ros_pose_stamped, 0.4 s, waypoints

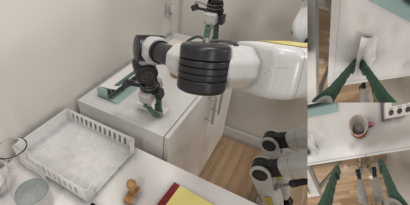R 511 46 984, 0 0 -100, 0 -100 0, 124. L 580 363 821, 0 -33 -95, 3 -94 33, 6. Camera 170 1058 1469, 42 -68 -60, -85 -52 0
right_pose: {position: {x: 0.5107, y: 0.0458, z: 0.9837}, orientation: {x: 1.000, y: 0.000, z: 0.000, w: 0.000}}
right_gripper: {position: 0.1240}
left_pose: {position: {x: 0.5799, y: 0.3631, z: 0.8208}, orientation: {x: 0.986, y: 0.013, z: 0.000, w: 0.166}}
left_gripper: {position: 0.0059}

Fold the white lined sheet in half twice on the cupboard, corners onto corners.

right_pose: {position: {x: 0.5107, y: 0.0458, z: 0.9832}, orientation: {x: 1.000, y: 0.000, z: 0.000, w: 0.000}}
left_pose: {position: {x: 0.5796, y: 0.3665, z: 0.8180}, orientation: {x: 0.999, y: 0.010, z: -0.001, w: 0.039}}
left_gripper: {position: 0.0248}
